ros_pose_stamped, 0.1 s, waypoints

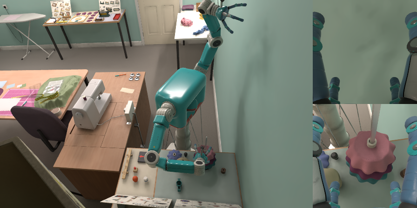R 333 -300 1023, -27 79 -55, 79 -14 -60, 126, tips 0 -73 123, 72 0 123, 0 74 123, -73 0 123. L 308 108 1800, 98 -14 -13, -6 -89 46, 126, tips 0 73 123, 73 0 123, 0 -73 123, -73 0 123. Base. Camera 644 -1058 2326, -47 54 -70, 82 57 -11
right_pose: {position: {x: 0.3334, y: -0.3005, z: 1.0230}, orientation: {x: -0.749, y: -0.464, z: -0.104, w: 0.462}}
right_gripper: {position: 0.1261}
right_thumb: {thumb_x: 0.0000, thumb_y: -0.0731, thumb_z: 0.1229}
right_index: {index_x: 0.0724, index_y: 0.0000, index_z: 0.1233}
right_middle: {middle_x: 0.0000, middle_y: 0.0736, middle_z: 0.1229}
right_ring: {ring_x: -0.0731, ring_y: 0.0000, ring_z: 0.1230}
left_pose: {position: {x: 0.3085, y: 0.1079, z: 1.7998}, orientation: {x: 0.742, y: 0.128, z: 0.626, w: 0.201}}
left_gripper: {position: 0.1261}
left_thumb: {thumb_x: 0.0000, thumb_y: 0.0727, thumb_z: 0.1231}
left_index: {index_x: 0.0728, index_y: 0.0000, index_z: 0.1231}
left_middle: {middle_x: 0.0000, middle_y: -0.0728, middle_z: 0.1231}
left_ring: {ring_x: -0.0728, ring_y: 0.0000, ring_z: 0.1231}
base: {forward: 0.0000, left: 0.0000, turn_left: 0.000}

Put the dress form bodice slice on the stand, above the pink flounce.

right_pose: {position: {x: 0.3210, y: -0.3018, z: 1.0158}, orientation: {x: -0.770, y: -0.431, z: -0.124, w: 0.453}}
right_thumb: {thumb_x: 0.0000, thumb_y: -0.0728, thumb_z: 0.1228}
right_index: {index_x: 0.0723, index_y: 0.0000, index_z: 0.1233}
right_middle: {middle_x: 0.0000, middle_y: 0.0735, middle_z: 0.1230}
right_ring: {ring_x: -0.0730, ring_y: 0.0000, ring_z: 0.1231}
left_pose: {position: {x: 0.3085, y: 0.1079, z: 1.7995}, orientation: {x: 0.742, y: 0.128, z: 0.626, w: 0.201}}
base: {forward: 0.0004, left: 0.0000, turn_left: 0.000}
